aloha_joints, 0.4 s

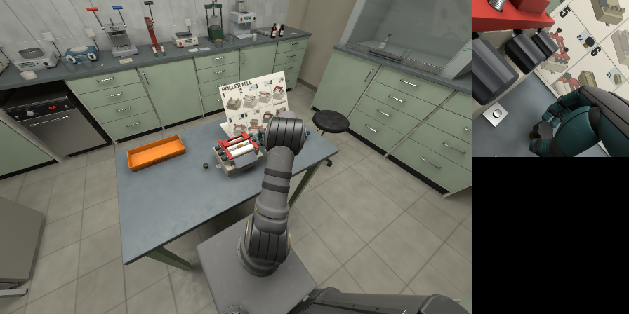R joints 40 38 -8 91 59 36 -90, 481 -316 29, 2 -2 -100, 100 -1 2, 27, tips 14 19 105, 18 59 106, 3 59 105. Torso joints 514. Base. Head -29 50. Camera 7 120 642, 56 -32 -76, -49 -87 0
[0.695, 0.659, -0.146, 1.590, 1.026, 0.631, -1.568, 0.34, 0.014, 0.019, 0.105, 0.018, 0.059, 0.106, 0.003, 0.059, 0.105, 0.514, 0.000, 0.000, 0.000, -0.511, 0.869]

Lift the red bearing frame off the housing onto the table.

[0.695, 0.659, -0.146, 1.590, 1.027, 0.631, -1.568, 0.52, 0.013, 0.012, 0.105, 0.018, 0.066, 0.106, 0.003, 0.066, 0.105, 0.514, 0.000, 0.000, 0.001, -0.510, 0.868]
